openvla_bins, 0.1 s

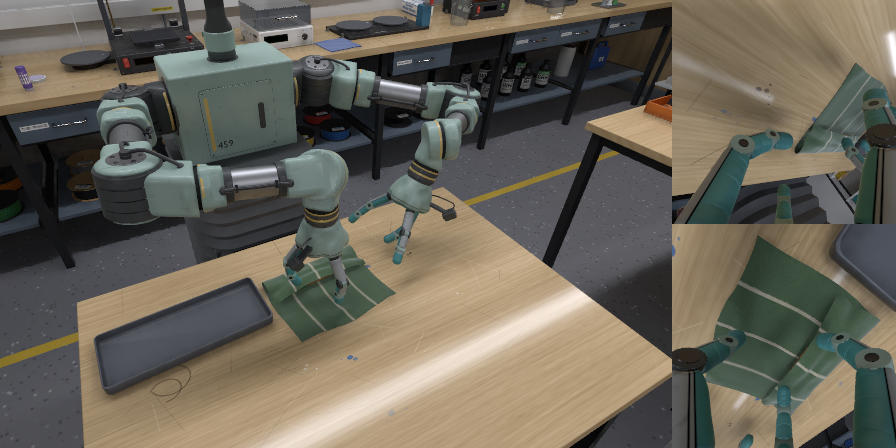R -25 106 828, -1 78 63, -54 -53 65, 87, tips 0 -56 147, 43 25 146, -43 25 147. L 113 35 934, -40 85 35, 7 40 -91, 111, tips 0 96 140, -2 2 139, -79 -46 143. Base. Camera 628, 0 -79 -61

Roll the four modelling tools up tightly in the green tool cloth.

126 126 130 128 128 128 158 128 130 128 128 128 128 128 128 128 128 128 128 128 128 128 199 128 128 128 128 128 128 128 128 128 128 128 128
